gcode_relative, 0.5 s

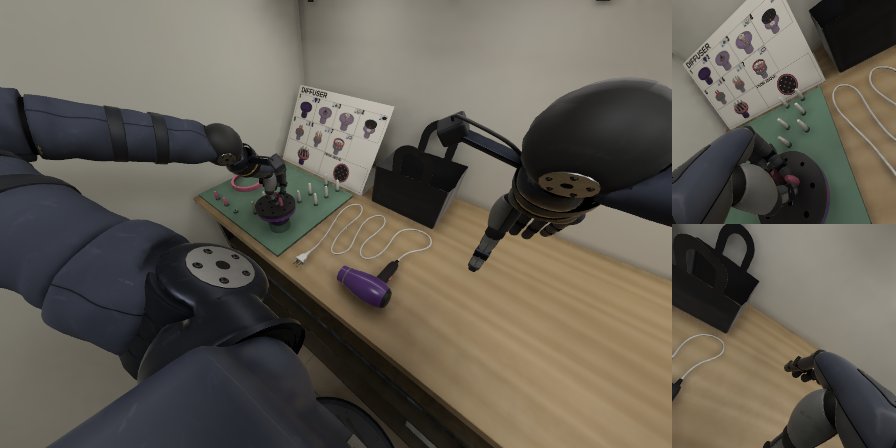R 435 76 235, 0 0 -100, 100 0 0, 96, tips 15 -12 123, 21 106 124, 4 106 125, -13 107 122, -28 104 102. L 303 531 118, 1 0 -100, -89 -46 0, 0, tips 15 -36 125, 16 -58 125, 7 -44 67, -10 -42 59, -21 -41 54. Base. Head 49 44. Camera 104 63 497, 47 54 -70, 76 -65 0

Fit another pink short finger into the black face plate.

T2 G91 G1 X0.8 Y-0.3 Z-1.6
T2 M100 (thumb) -0.5 6.0 1.4
T2 M100 (index) -0.9 -6.2 1.7
T2 M100 (ring) 0.1 0.3 -0.3
